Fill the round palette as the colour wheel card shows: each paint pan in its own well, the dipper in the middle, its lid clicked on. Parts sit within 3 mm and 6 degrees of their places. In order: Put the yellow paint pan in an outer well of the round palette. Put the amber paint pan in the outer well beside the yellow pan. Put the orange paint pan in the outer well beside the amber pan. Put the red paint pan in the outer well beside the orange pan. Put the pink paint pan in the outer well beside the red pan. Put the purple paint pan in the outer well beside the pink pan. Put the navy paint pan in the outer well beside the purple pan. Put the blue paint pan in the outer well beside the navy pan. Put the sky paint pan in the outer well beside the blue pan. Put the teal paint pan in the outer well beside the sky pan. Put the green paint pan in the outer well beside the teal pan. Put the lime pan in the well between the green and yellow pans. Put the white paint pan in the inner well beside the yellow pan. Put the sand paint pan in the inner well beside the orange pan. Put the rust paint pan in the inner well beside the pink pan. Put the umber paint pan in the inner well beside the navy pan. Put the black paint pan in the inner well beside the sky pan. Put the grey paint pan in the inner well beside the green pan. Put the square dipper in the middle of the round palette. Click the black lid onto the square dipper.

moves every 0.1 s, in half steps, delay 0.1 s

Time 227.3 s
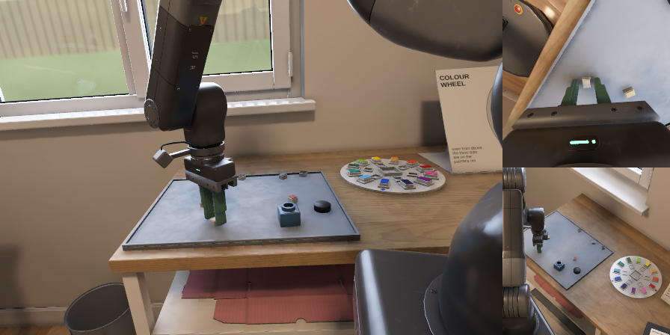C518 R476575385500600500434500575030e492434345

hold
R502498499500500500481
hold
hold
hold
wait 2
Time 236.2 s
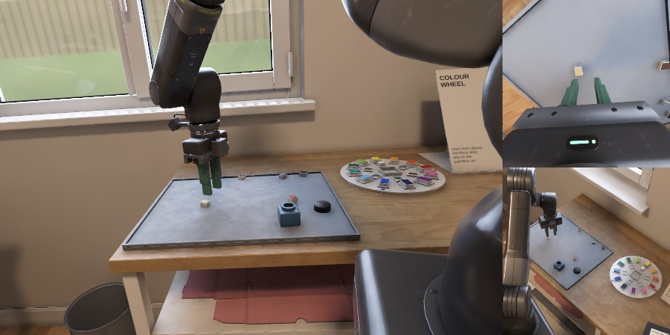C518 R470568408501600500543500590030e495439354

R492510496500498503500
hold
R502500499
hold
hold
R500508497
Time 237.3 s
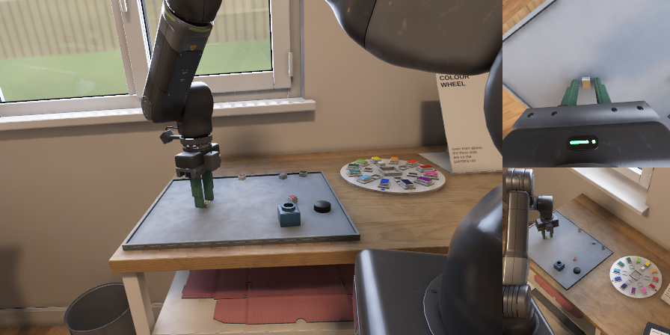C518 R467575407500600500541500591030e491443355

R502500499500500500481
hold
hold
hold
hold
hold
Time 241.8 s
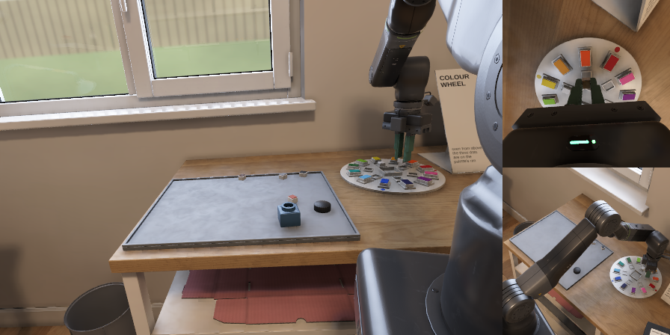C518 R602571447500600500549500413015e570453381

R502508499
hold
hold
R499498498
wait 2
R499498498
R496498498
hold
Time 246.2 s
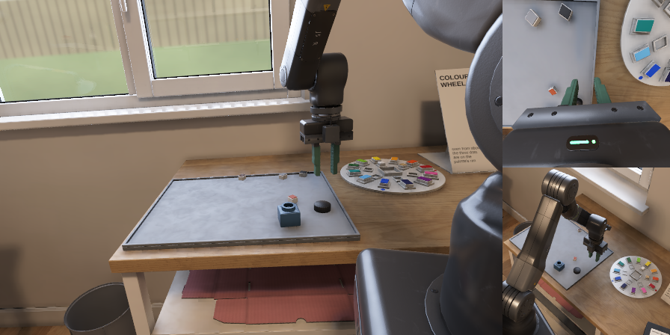C518 R536565415501600501599499514030e532429364

R424518460498458501500
R450520470498472501500
R475516484501484502500
R491512492501494502500
hold
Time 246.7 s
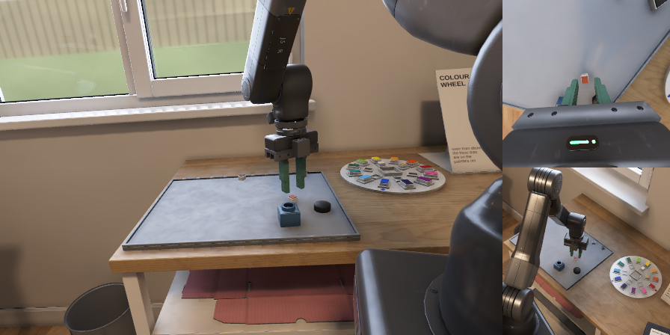C518 R518570406500600500589499546030e520430360

hold
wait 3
R503498498
hold
R503498498
hold
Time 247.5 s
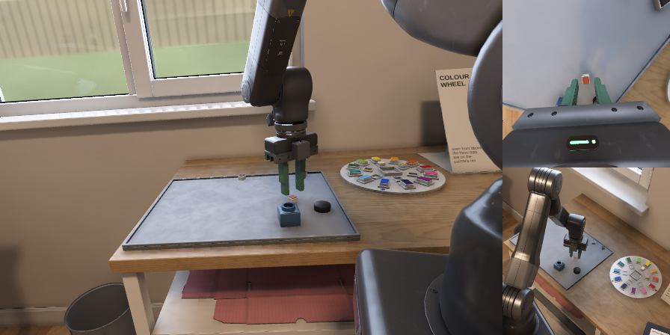C518 R518571406500600500589500546030e520431361

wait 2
R500508497
R500518497
R500520497
R500516497
hold
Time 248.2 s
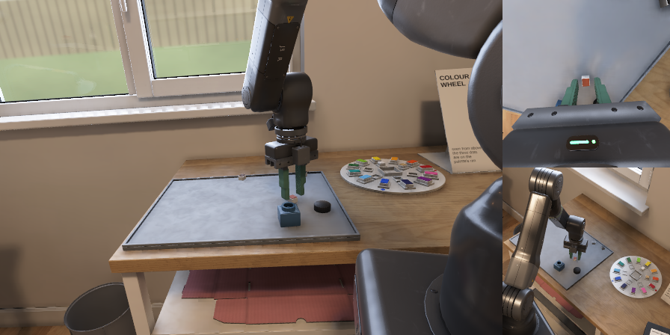C518 R518574406500600500589500546030e519433363

hold
hold
R503498498500500500481
hold
hold
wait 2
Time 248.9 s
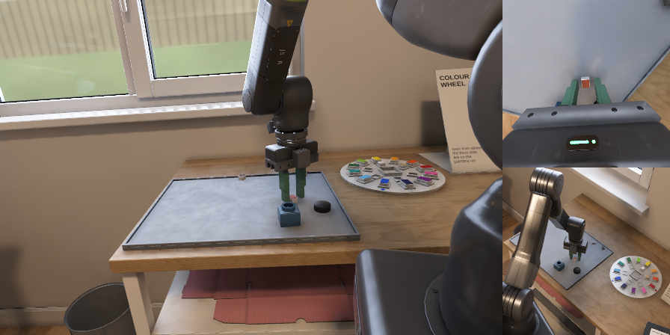C518 R518575406500600500589500546029e518434363

hold
hold
R500498497500500500495
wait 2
R502498499
R502490499
R504474499500498500500
R517456502500496500500
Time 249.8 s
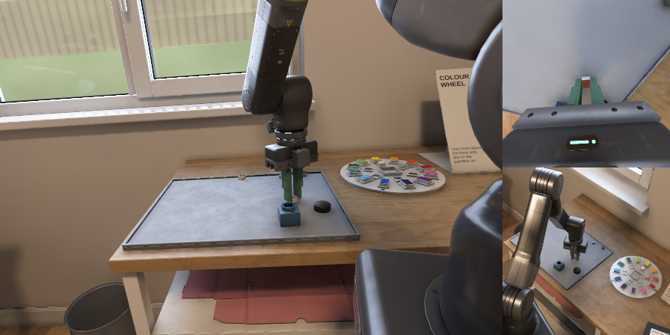C518 R518574406500600500589500546015e518433363

R534444509500494500500
R559450518500490500500
R586470527500484500500
R607488532500480500500
R615498535500478500500
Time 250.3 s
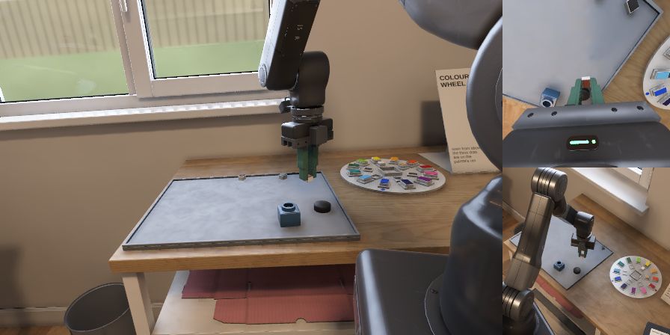C518 R530563410500600500584500553015e529427360

R618498536500478500500
R618498536502478499500
R619498535502480499500
R618500536502480499500
R616500537500478497500
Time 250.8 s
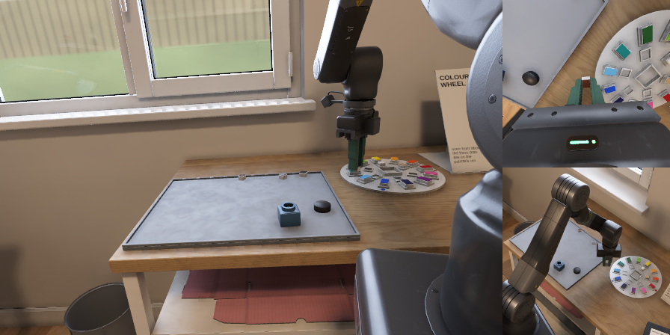C518 R561563419499600500572500569015e547430366

R616502537500478497500
R613508537500478500500
R609518535500480500500
R590526529502484499500
R565530523502488499500
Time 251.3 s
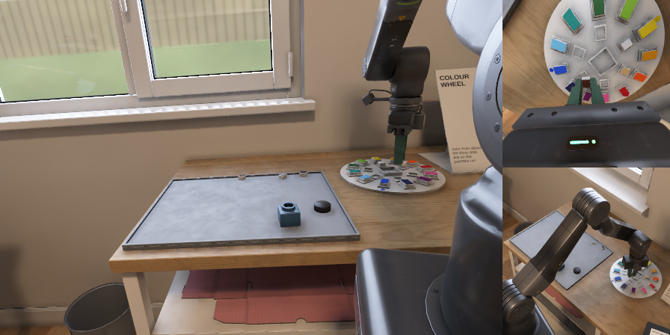C518 R592565429499600499557501582015e565438372

R540528512502492499500
R518522504
R506512501
R500504500
hold
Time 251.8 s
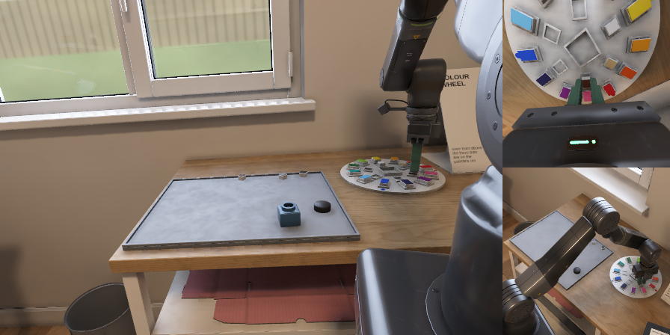C518 R602572433500600500552500586015e572446376

hold
hold
hold
R496498498
hold
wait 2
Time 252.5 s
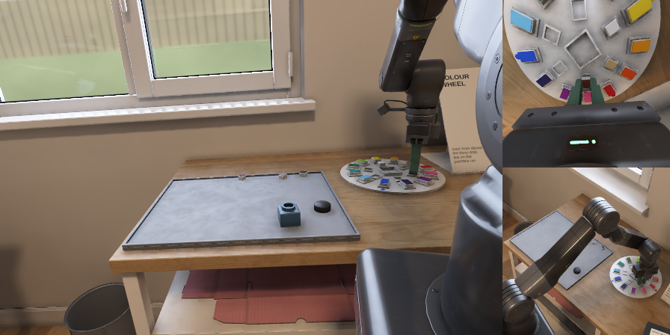C518 R602572433500600500552500585015e571446377

R499502498
R497508500
R497510500
R499510498
hold
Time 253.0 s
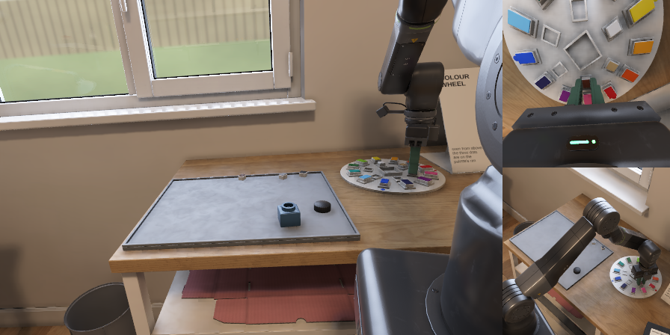C518 R601574433500600500552500585015e571447377

hold
hold
R500498500500500500515
R500498500500500500508
hold
hold
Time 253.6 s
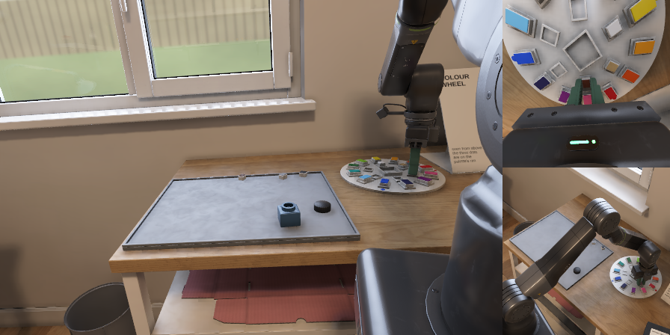C518 R601574433500600500552500585030e571447378

hold
hold
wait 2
R498484497500500500507
R493470498500502500500
R476458501500508500500
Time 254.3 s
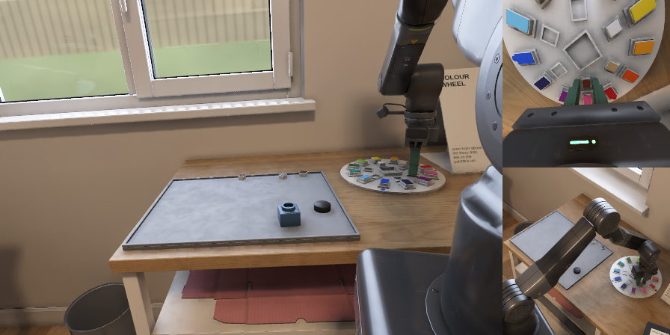C518 R601573433500600500552500585023e571447377

R455456504500516500500
R428466507500526500500
R404482510500534500500
R386494512500542500500
R377498511500546500500
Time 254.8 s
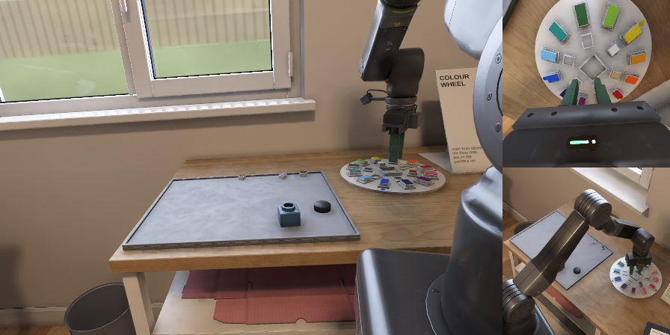C518 R587565435500600500567500575030e562440374

R373500511500546500500
R373500511500546500500
R374498513501546502500
R374498513501548502500
R374498513501548502500
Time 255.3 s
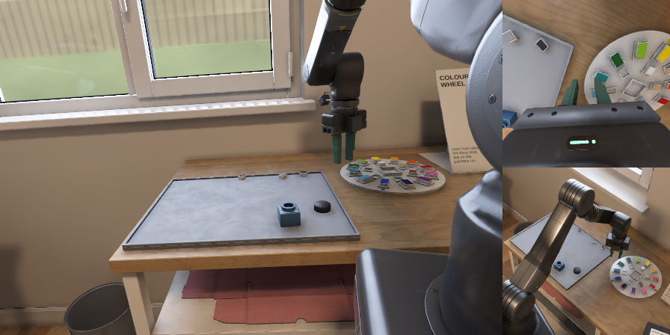C518 R553565439501600500591499541030e542440375

R375498515501546502500
R377500513500546503500
R376500512500548503500
R376500512500548500500
R377502513500546500500
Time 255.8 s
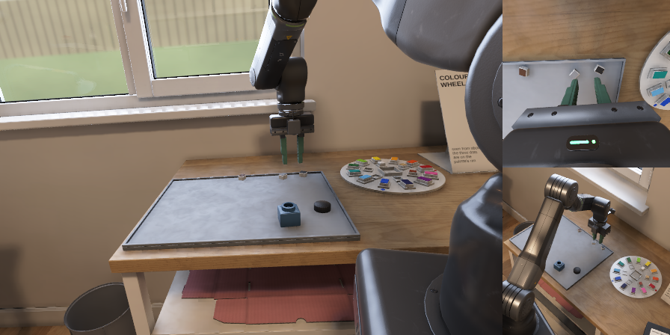C518 R520565443500600500600500498030e524444374

R386510512501542502500
R399514509501538502500
R424516505501528502500
R448516502501520502500
R473514501
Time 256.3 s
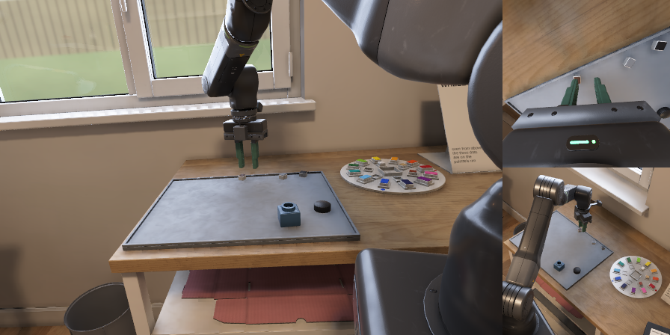C518 R491568446501600500593499463030e508453374

R490508500501504502500
hold
R502500499
hold
hold
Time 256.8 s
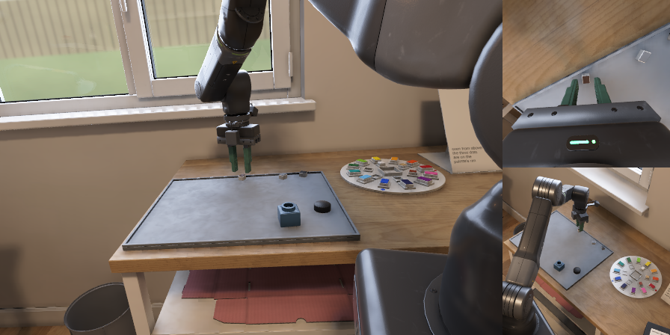C518 R488571447500600500591500458030e506456375

hold
hold
R503498498
hold
R503498498
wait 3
R502508499
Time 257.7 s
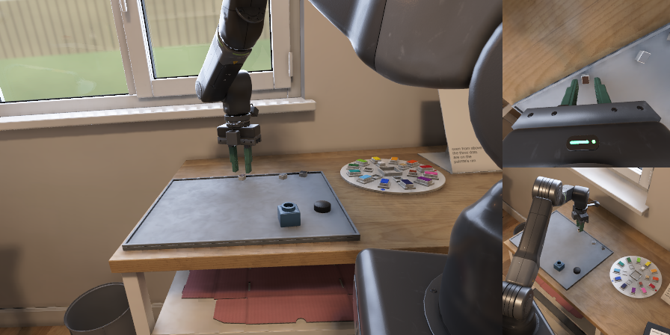C518 R488571447500600501591500458030e506456375

R502518499
R502520499
R500514500
hold
hold
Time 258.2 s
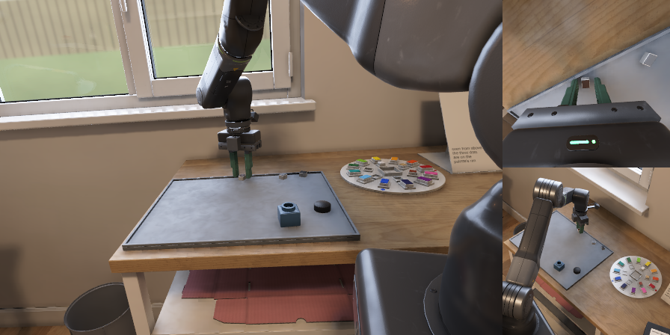C518 R488575447500600500591500458030e506459376

R500498497500500500481
hold
hold
hold
hold
hold
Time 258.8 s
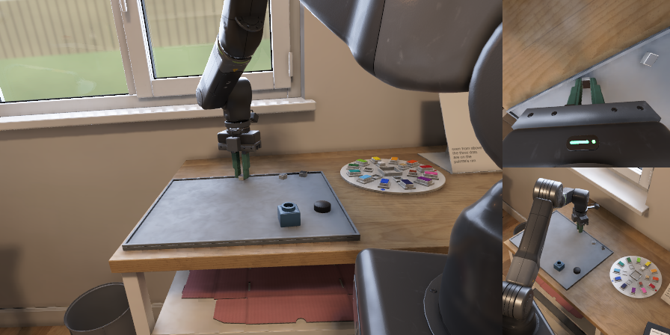C518 R488575447500600500591500458015e506459376

R503480498500500500495
R510462497
R527448492500498500500
R547446489500494500500
R575458483500490500500
R599478478500488500500
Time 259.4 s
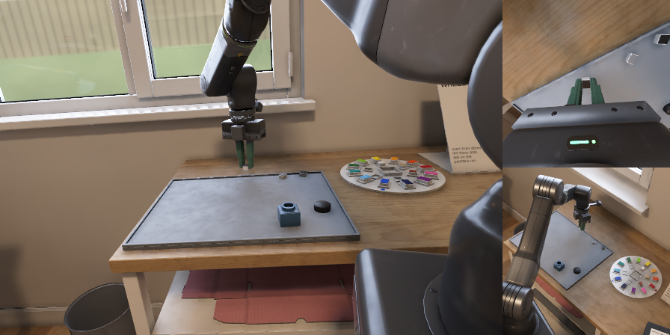C518 R493566446500600500592500460015e510451373

R617494476500488500500
R625498475500486500500
R628498473499486498500
R628496473499486498500
R628496473500486500500
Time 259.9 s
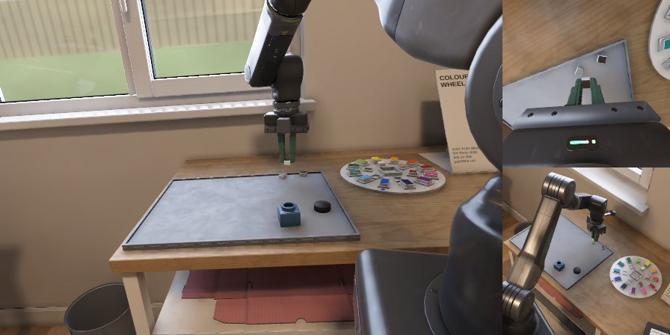C518 R523563440500600500596500471015e526441372

R627496476500484500500
R628498473500484497500
R628500473500486497500
R628502473500486500500
R625506473500486500500
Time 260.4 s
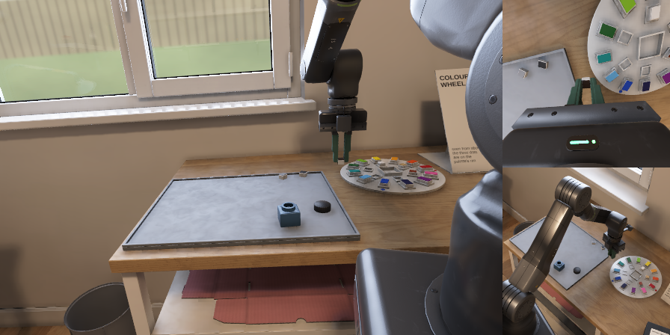C518 R557563433500600500599500485015e545436372

R618514473500486500500
R606522477499488498500
R581528484500492497500
R554530489502494499500
R528524491
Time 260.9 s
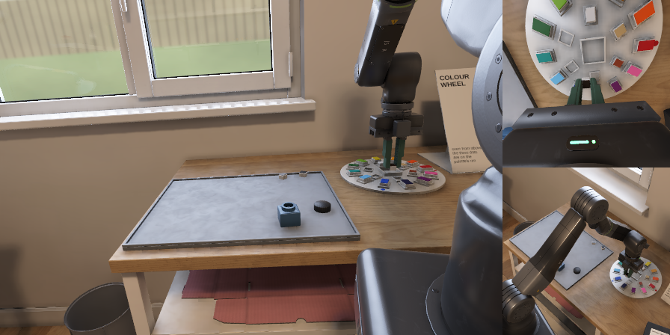C518 R586568427500600500600500496015e562438373

R511518494500498500500
hold
hold
hold
hold
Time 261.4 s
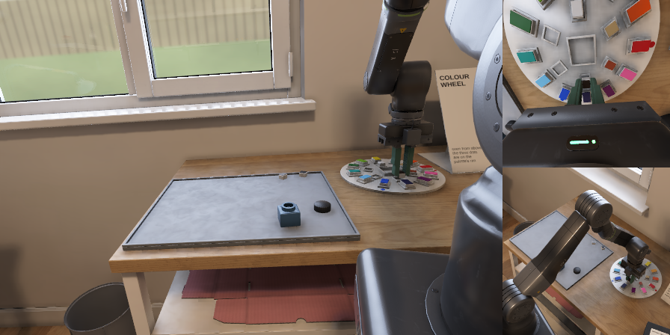C518 R590572426500600500600500498015e564441374

hold
R497500500
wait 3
R500504500
R500508500
R499510498
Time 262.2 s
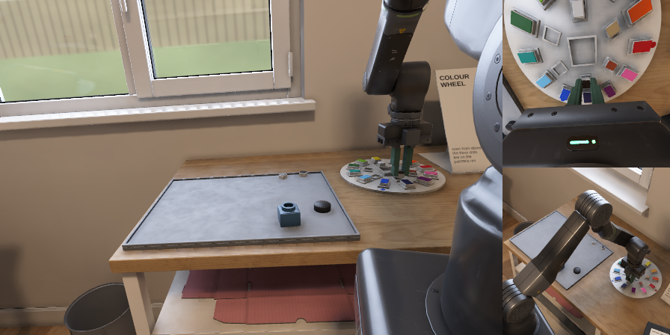C518 R589573426500600500600500498015e564441375

R499510498
R499506498
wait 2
R499498498500500500515
R499498498500500500508
hold
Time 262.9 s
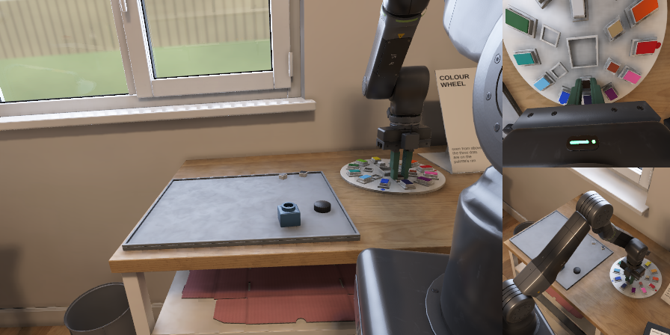C518 R589575426500600500600500498015e564442376

hold
hold
R502500499
hold
hold
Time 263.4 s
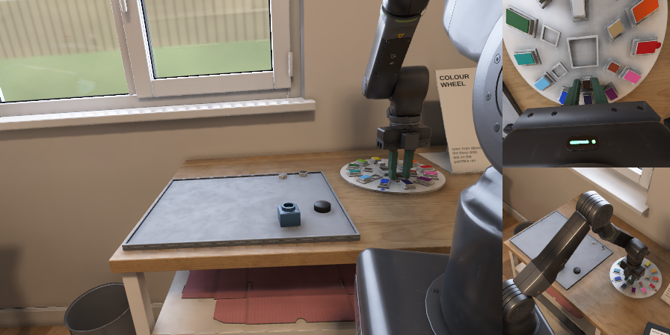C518 R589575426500600500600500498023e564442376

hold
R499478498500500500507
R497456500
R488438501500494500500
R474436505500486500500
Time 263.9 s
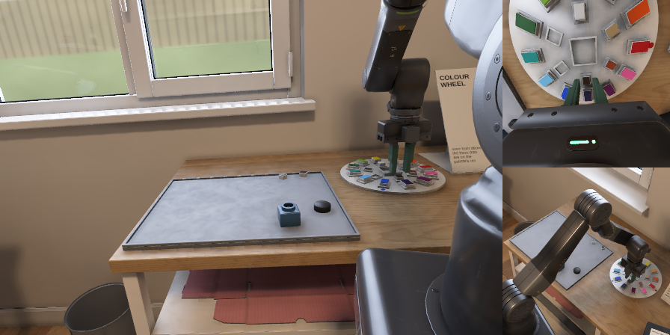C518 R589569426500600500600500498025e564440374

R444454515500472500500
R415478524500458500500
R393494531500446500500
R381498535500438500500
R374502539500434500500
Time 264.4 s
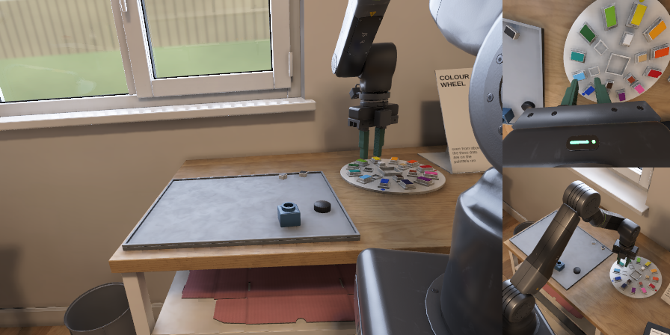C518 R569561433500600500594500534030e553435371

R374506539500434500500
R378516538500436500500
R389524536500442500500
R413532528501454502500
R439532519501468502500
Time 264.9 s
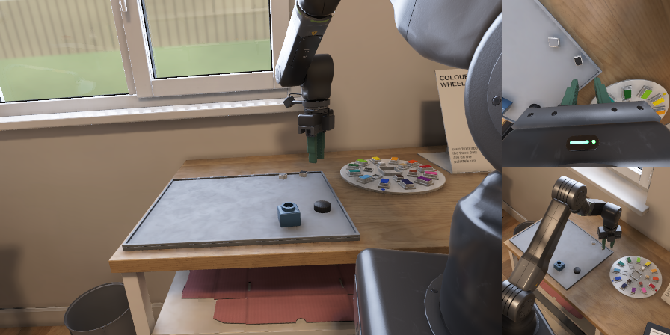C518 R537566443501600500561500579030e535442375

R469526509501482502500
R488518501
R499508498
hold
hold
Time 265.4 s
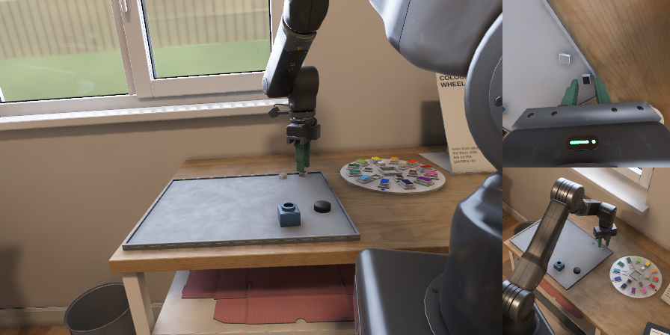C518 R531571445500600500551500586030e529448378

hold
hold
R503498498
hold
hold
R502498499
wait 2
R502508499
R499516498
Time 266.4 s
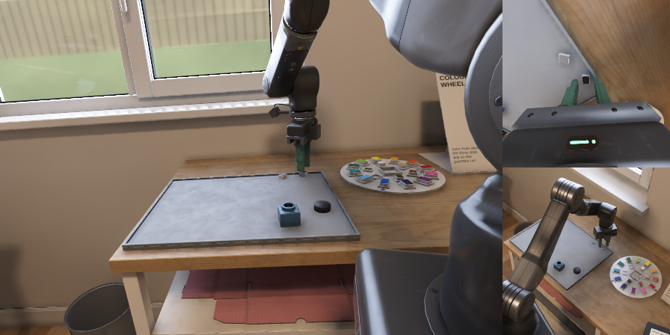C518 R531571445500600500552500586030e530448378

R499518498
R500514497
hold
R502502499
R502498499500500500481
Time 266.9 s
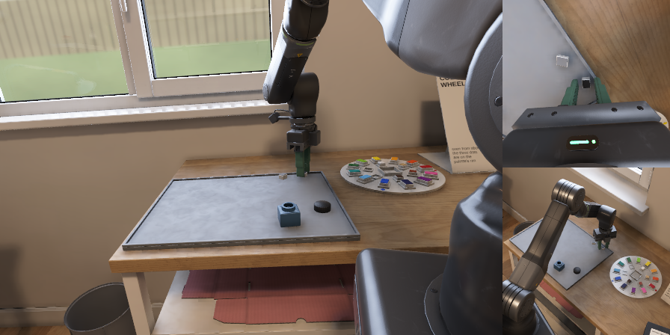C518 R531575445500600500552500586030e529450380

hold
hold
hold
hold
hold
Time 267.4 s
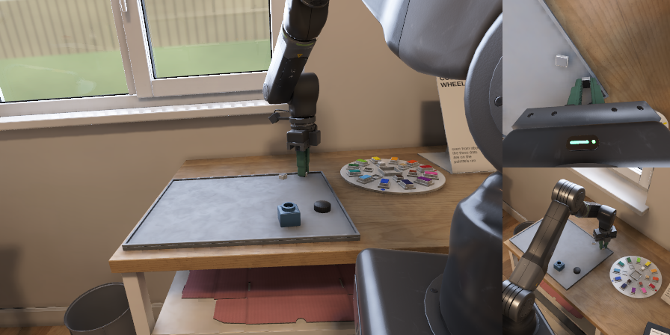C518 R531575445500600500552500586015e529451380

hold
R500498497500500500495
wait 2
R502482499
R506466498500504500500
R514452495500516500500
R524450492500530500500
R539462488500548500500
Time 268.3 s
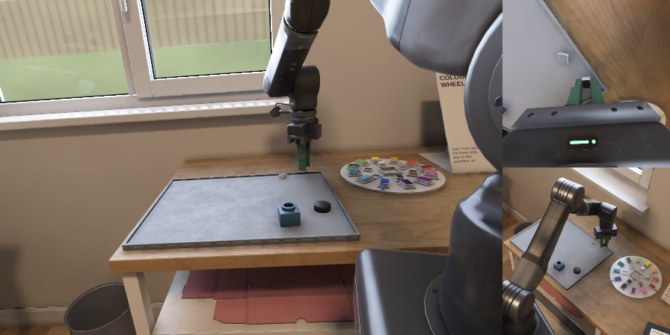C518 R532569445500600500556500583015e530447378

R549482485500562500500
R552494486500568500500
R555496486500570500500
R556496485500572500500
R558498484500572500500
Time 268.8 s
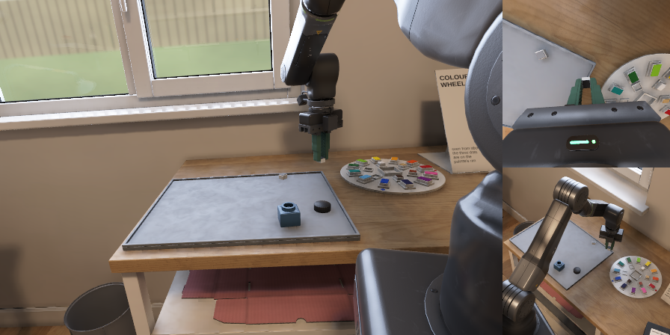C518 R546564442500600500593500536015e539441375

R555498483502572499500
R555498483502572499500
R555496483500572500500
R556498485500572500500
R556500485500574500500
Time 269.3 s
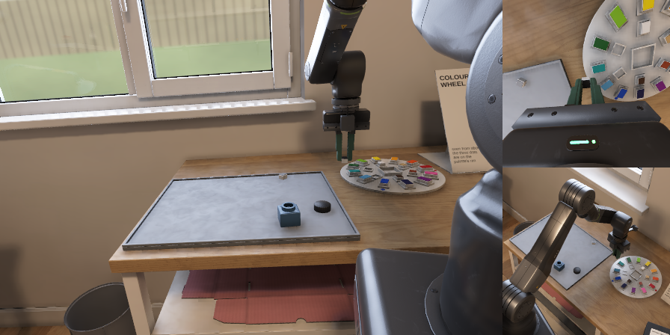C518 R559564438500600500597500476015e546439374

R556504485502572499500
R555512483502570499500
R551520484500564500500
R540528487500550500500
R528528491502536499500
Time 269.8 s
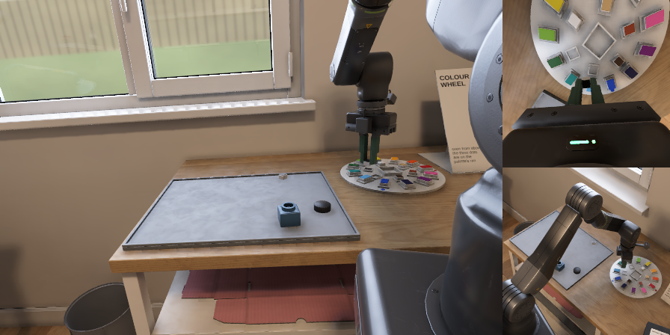C518 R573567434500600500563500422015e554440375

R515522493502520499500
R506516495500508500500
hold
hold
hold
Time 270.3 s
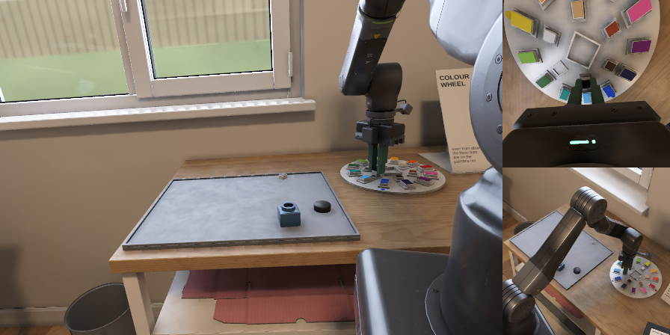C518 R577572433501600500548500412015e557443377

hold
hold
R499500498
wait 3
R500502500
R500508500
R500512500
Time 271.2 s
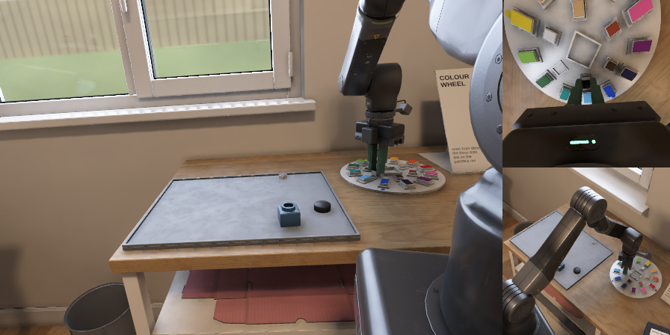C518 R577573433501600500549500413015e556443377

R499510498
hold
hold
hold
R502500499501502502514
R502500499501502502508
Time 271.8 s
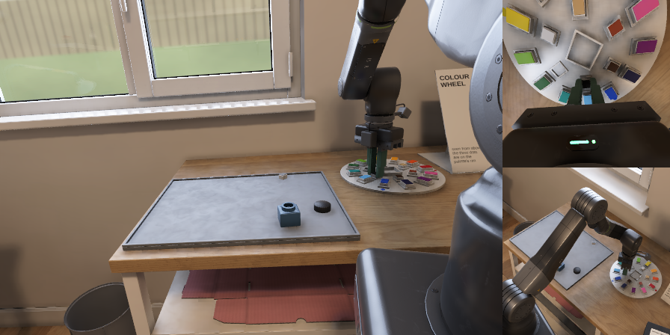C518 R577575433501600500548500413015e557444378

R500500497500500500500
R499500498
R499498498
hold
hold
hold
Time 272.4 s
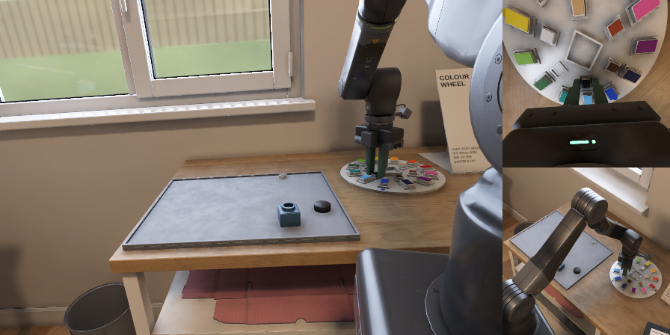C518 R577575433500600500548500412023e557444378

hold
R499480498500500500507
R493458500
R474442502500496500500
R452440506500494500500
R423456511500492500500
R400478514500488500500
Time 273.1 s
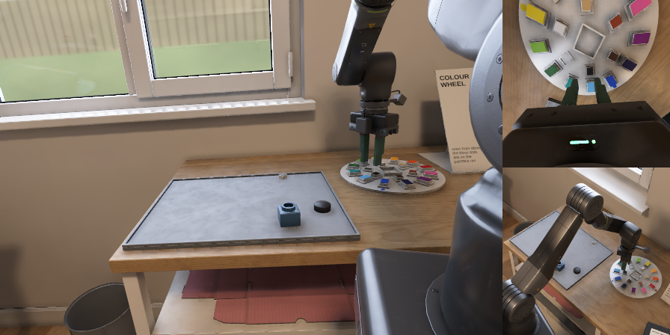C518 R572565434500600500550500413030e553438374

R387492516500486500500
R382498517500486500500
R382502517501488502500
R382506517501486502500
R387514516500486500500
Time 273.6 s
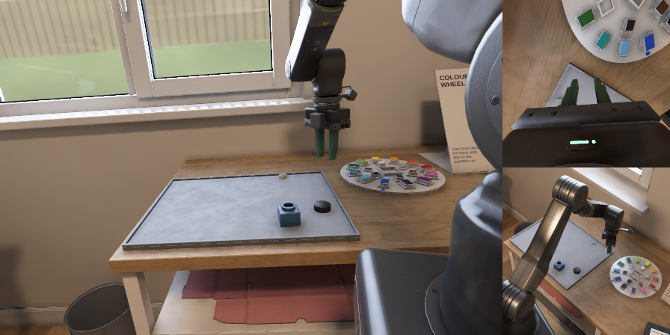C518 R542562439501600500560500420030e536439373

R394522516500488500500
R418528512501492502500
R445530507501494502500
R471524502
R490516500
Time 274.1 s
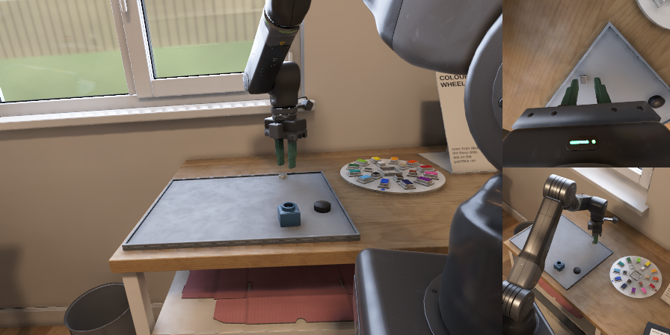C518 R518569443501600500567500426030e522446375

R499506498
hold
R500498497500498500500
hold
R502498499
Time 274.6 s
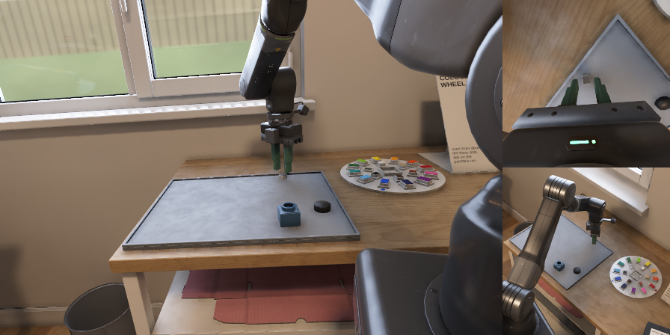C518 R516571443501600500568500426030e521448376

hold
hold
hold
R503498498
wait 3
R502508499
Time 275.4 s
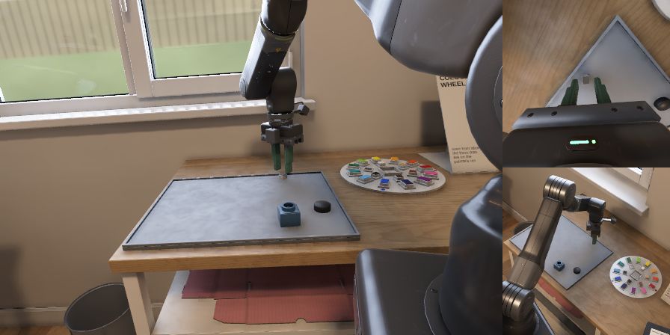C518 R517571443501600500568500427030e521448376

R503516500
R503518500
R503514498
R503508498
hold
